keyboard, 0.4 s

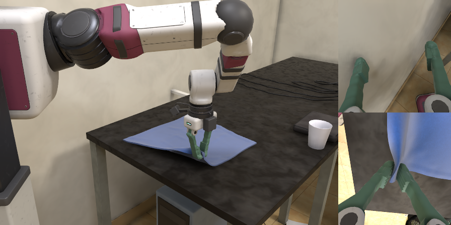R 90 465 798, 3 100 -2, 75 0 66, 4. L -593 560 881, -1 54 84, 100 0 1, 100. Camera 1221, 0 39 92, 100 0 0

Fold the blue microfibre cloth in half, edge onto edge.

R> d41 r51 w37 k6 j2 x4
